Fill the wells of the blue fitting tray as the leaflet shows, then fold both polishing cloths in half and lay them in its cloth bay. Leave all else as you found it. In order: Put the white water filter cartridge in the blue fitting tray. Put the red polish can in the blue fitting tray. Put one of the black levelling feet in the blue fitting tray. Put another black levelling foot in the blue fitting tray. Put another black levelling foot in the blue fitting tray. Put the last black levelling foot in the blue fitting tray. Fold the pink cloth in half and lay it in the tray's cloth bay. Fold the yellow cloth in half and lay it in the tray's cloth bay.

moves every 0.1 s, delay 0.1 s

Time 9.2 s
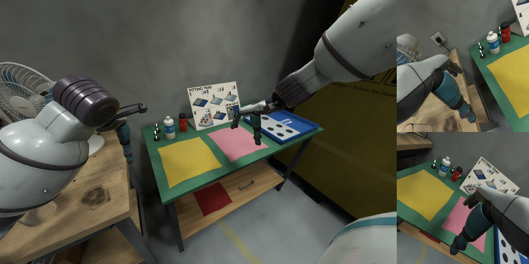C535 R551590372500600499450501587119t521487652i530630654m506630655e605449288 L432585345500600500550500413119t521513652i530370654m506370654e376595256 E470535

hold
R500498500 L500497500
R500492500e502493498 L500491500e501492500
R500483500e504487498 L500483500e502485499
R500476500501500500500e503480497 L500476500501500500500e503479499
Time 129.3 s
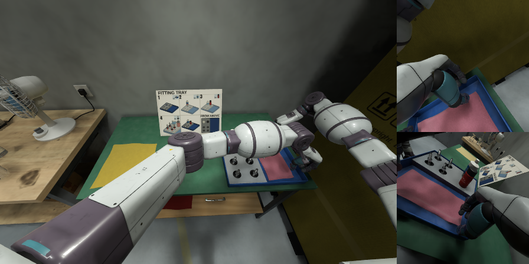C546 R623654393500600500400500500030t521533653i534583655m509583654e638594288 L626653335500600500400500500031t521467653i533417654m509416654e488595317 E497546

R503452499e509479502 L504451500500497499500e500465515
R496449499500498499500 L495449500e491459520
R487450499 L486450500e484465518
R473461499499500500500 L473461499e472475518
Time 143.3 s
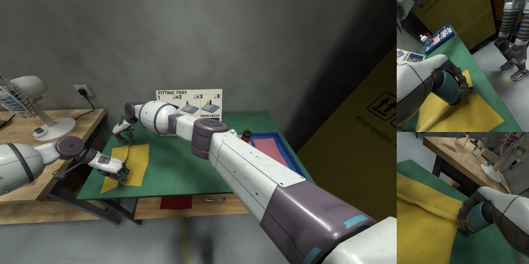C546 R389661381499600501400499495012t521542654i535573656m510574656e507587325 L401662326501600500400501496000t524456651i532434652m508443652e329562238 E497546

R493499487i499515498m499515499
R494499489t500494499i499508499m500509500 L500502499
R496500492500499500500i499503500
R497499494
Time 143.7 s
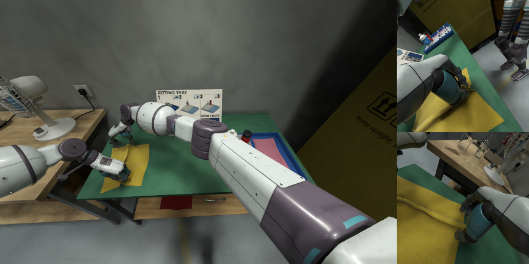C546 R386660376500600500400500493059t521518653i534597655m509597655e507588324 L402665326501600500400501496000t524456651i532434652m508443652e329563239 E497546

R498499496
hold
hold
hold
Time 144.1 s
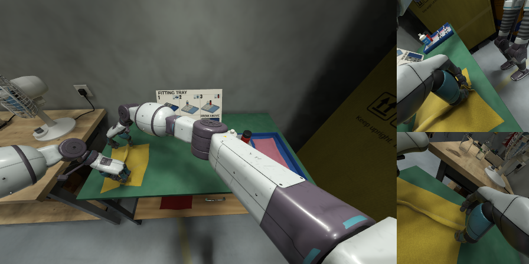C546 R385660374500600500400500492061t521517653i534599655m509599655e507588324 L402665326501600500400501496000t524456651i532434652m508443652e329563239 E497546

hold
R500501500
R501505500499500503500
R501510500499500505500
R502518501
R500520501500500502500
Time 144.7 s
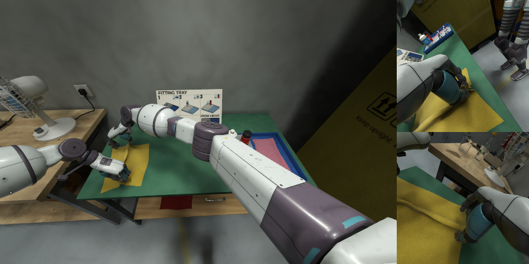C546 R385662374497600499400497492061t521517653i534599655m509599655e508590324 L402665326501600500400501496000t524456651i532434652m508443652e329563239 E497546

R499519500
R499514499
R500507500
Rt500501500
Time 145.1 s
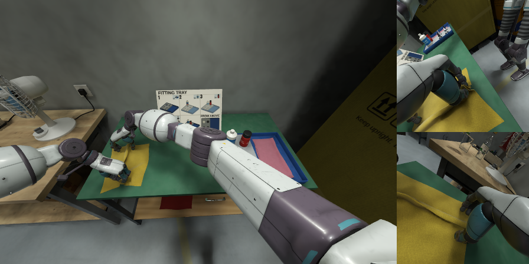C546 R385668375495600499400495492062t521516653i534599655m509599655e506594321 L402665326501600500400501496000t524456651i532434652m508443652e329563239 E497546

R501504501
R501502501t501501501
hold
R502502500
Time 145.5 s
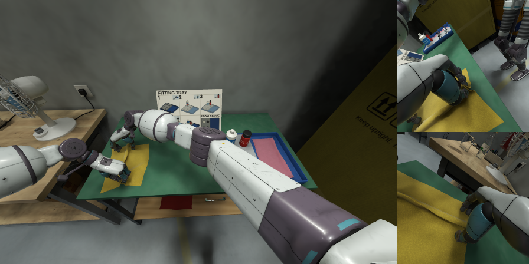C546 R385668375496600499400496492061t521517653i534599655m509599655e506594321 L402665326501600500400501496000t524456651i532434652m508443652e329563239 E497546

R508502501
R515502502
R520502502t501498500
R521502502t501496500
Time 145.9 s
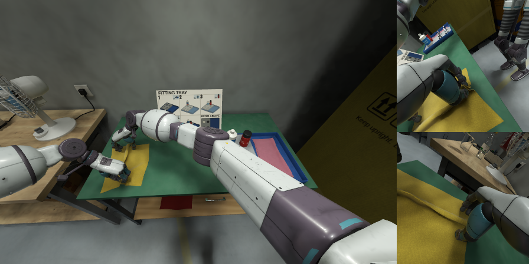C546 R388668375495600499400495492058t521521654i534599655m509599655e510595323 L402665326501600500400501496000t524456651i532434652m508443652e329563239 E497546

R519502502
R516502502t500495500
R509503500500500499500t499495500
R504503500500500497500t499495500
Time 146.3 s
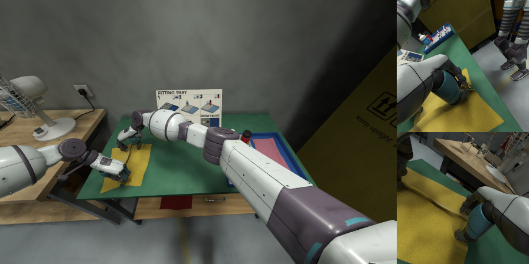C546 R395668375495600499400495492059t522520653i534599655m509599655e519597325 L401665326501600500400501496000t524456651i532434652m508443652e329563239 E497546

R501503500500499496500t499494500
R500502500500500497500
Rt499494500
hold
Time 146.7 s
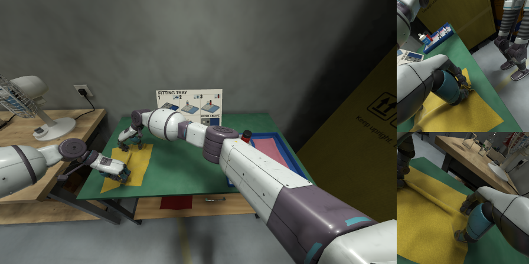C546 R396669375499600500400499492061t522517653i534599655m509598655e518595325 L402665326501600500400501496000t524456651i532434652m508443652e329563239 E497546

Rt500501500 L500500500
Rt500503500
Rt500504500i500498500m500498500
Rt500507500i500496500m500496500
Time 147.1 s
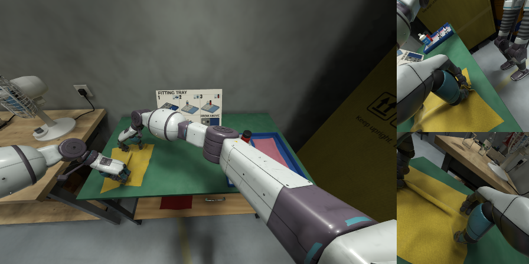C546 R396669375499600500400499492064t521515653i534599655m509599655e518595325 L401665326501600500400501496000t524456651i532434652m508443652e329563239 E497546

Rt500508499m500496499
Rt501511499i500494499m500494499
R500503500t501518498i499491499m500490498
R500503500t502521497i499487498m500488498
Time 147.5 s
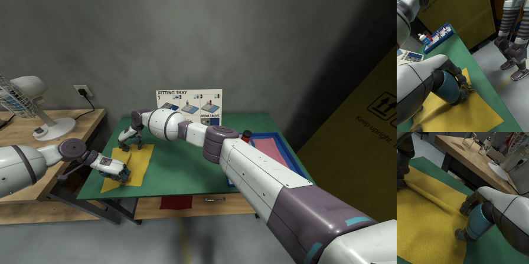C546 R396669375499600500400499492049t522524652i534593654m509594654e518595325 L401665326501600500400501496000t524456651i532434652m508443652e329563239 E497546

R500504500t501521496i499489498m500489498
R499504500500500501500t501517496i499490498m499490498
R498503500t500510498i500490499m499492499
R497503500t500506499i500491499m500493499
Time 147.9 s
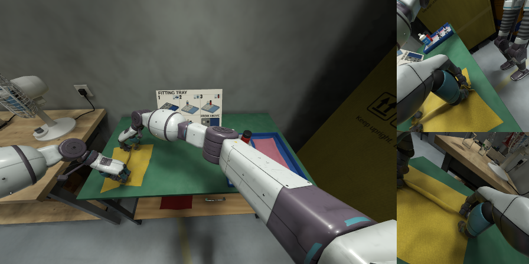C546 R396669375499600500400499492015t523546649i533583653m509580651e518596325 L402665326501600500400501496000t524456651i532434652m508443652e329563239 E497546

R497504500t498484505i501506502m501506503
R502500500500500500500t498487505m501504504
Rt499492504m500500503
Rt499498502m500497501
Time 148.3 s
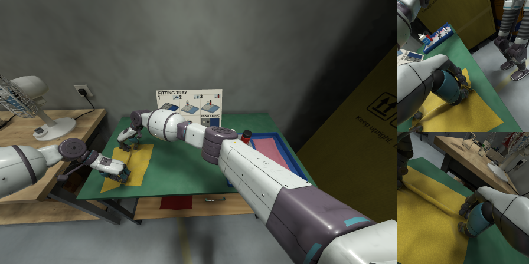C546 R395669375498600500400498492023t522541652i534586654m509582654e517596325 L401665326501600500400501496000t524456651i532434652m508443652e329563239 E497546

Rt500502501m500494500
Rt500503501m500494500
hold
Rt500504500m500494500
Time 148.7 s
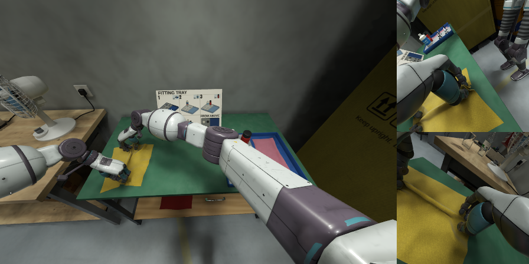C546 R395669375499600500400499492019t522542653i534587655m509575655e517596325 L401665326501600500400501496000t524456651i532434652m508443652e329563239 E497546

Rt499505500m500494500
Rt499506500m500494500
Rt499506499m500494499
Rt499508499m500494499e500497502
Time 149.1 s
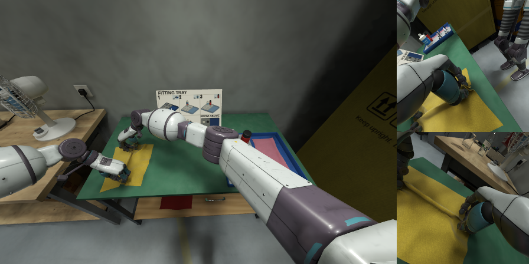C546 R395668375499600500400499492014t522544655i534587655m509568655e517596325 L401665326501600500400501496000t524456651i532434652m508443652e329563239 E497546

Rt500504499m500494500
Rm500495500
Rt500513496i500494499m499496498
Rt501522492i499490498m499493495
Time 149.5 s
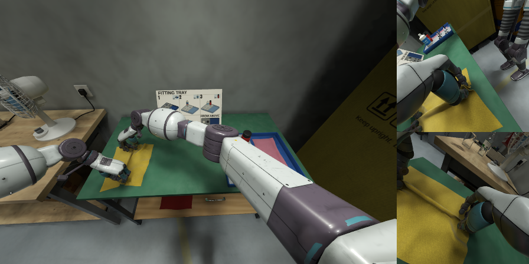C546 R395668375499600500400499492011t522544655i534587655m509563655e517594326 L401665326501600500400501496000t524456651i532434652m508443652e329563239 E497546

R499501501t502530489i499487497m498490494 L500497500
R498493501t502526490 L500487500500499500500
R497483501e503486507 L500478500500498500500
R497476502m500489494e502477510 L501476499500497501500
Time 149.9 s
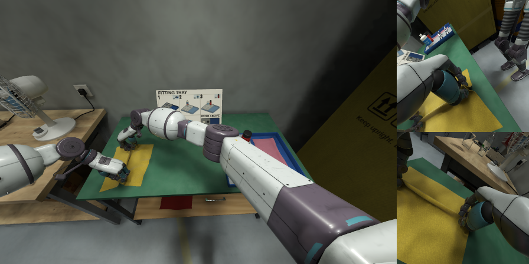C546 R395667375499600500400499492000t524557651i533576652m507564654e518594325 L402661325501600500400501495000t524456651i532434652m508443652e329562238 E497546

R498476503500500499500e500479508 L502482499499497501500
R498482502e498488505 L501491499
R498488502e499493503
R498494502
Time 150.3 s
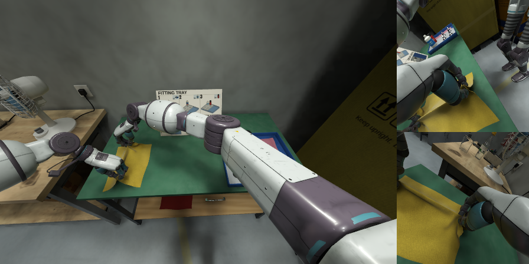C546 R394658376500600500400499492000t526557651i533576652m509564655e518586329 L402655325500600500400500492000t524456651i532434652m508443652e328559236 E497546

hold
hold
R501500501
hold
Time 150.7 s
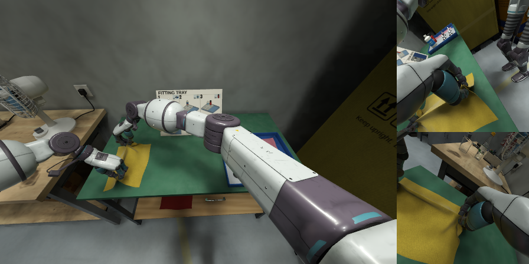C546 R394657376500600500400499492000t526557651i533576652m509564655e518585329 L402655325500600500400500492000t524456651i532434652m508443652e328559236 E497546

hold
hold
hold
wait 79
R501488501 L500489499
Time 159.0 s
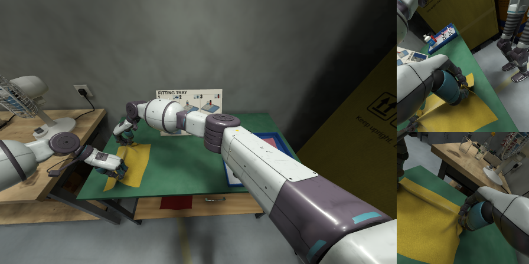C546 R394657377499600500400499492000t526557651i533576652m509564655e518586329 L402655325500600500400500492000t524456651i532434652m508443652e328559236 E497546

R502474501 L500476499
R503460501 L501463500
R506456500e513477511 L503457499
R512453501e519474513 L509455500500501500500
